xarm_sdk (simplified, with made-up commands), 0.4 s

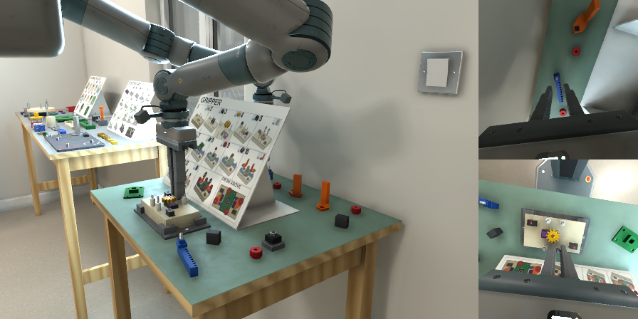R 363 -1 57, 0 0 -100, 0 100 0, 11. L 712 109 67, 0 -1 -100, -92 -39 0, 30. Base. Camera -1 -801 367, 55 80 -25, 83 -56 0
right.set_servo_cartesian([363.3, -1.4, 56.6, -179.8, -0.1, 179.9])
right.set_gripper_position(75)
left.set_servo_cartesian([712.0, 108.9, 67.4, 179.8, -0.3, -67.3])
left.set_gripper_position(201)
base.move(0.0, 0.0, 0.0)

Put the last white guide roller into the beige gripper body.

right.set_servo_cartesian([363.0, -1.4, 53.5, -179.8, -0.1, 179.9])
right.set_gripper_position(47)
left.set_servo_cartesian([712.0, 108.7, 66.3, 179.8, -0.3, -67.3])
base.move(0.1, -0.1, 0.0)
